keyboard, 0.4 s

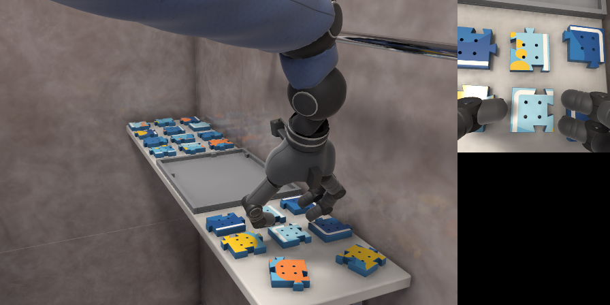R 102 359 703, -5 91 42, 93 -11 35, 53, tips 0 -38 163, 15 37 164, -15 37 164. Base. Camera 403, 0 33 94, 100 0 0

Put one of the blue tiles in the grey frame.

> d3 f7 w1
